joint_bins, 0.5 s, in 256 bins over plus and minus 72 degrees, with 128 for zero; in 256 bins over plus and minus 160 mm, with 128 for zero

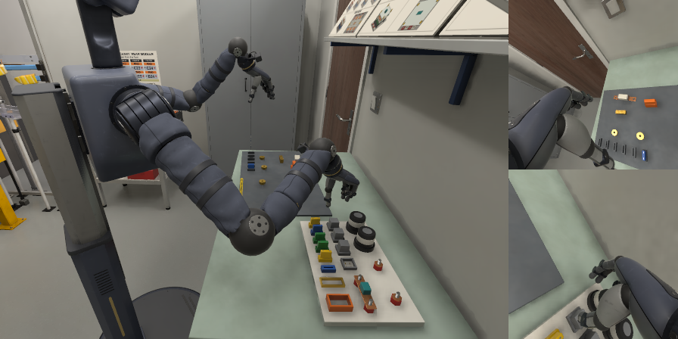R joints 22 51 -15 100 39 -74 24, 564 -403 102, -1 -4 -100, 99 -11 0, 60, tips 14 9 124, 24 85 126, 7 84 126, -10 40 65, -22 39 57. L joints 72 10 -39 91 30 -111 41, 615 70 340, 0 0 -100, -100 0 0, 96, tips 15 12 123, 21 -106 124, 4 -106 125, -13 -107 122, -28 -104 102. Torso joints 789. Base. Camera -74 -816 572, 53 72 -45, 81 -59 0

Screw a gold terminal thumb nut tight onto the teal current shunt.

139 105 110 131 105 116 144 162 128 128 128 128 128 128 128 128 128 128 128 128 128 128 130 128 128 128 128 128 128 128 255 128 128 128 128 128 128 128 128 128 128 128 128 128 128 128 128 128 128 128
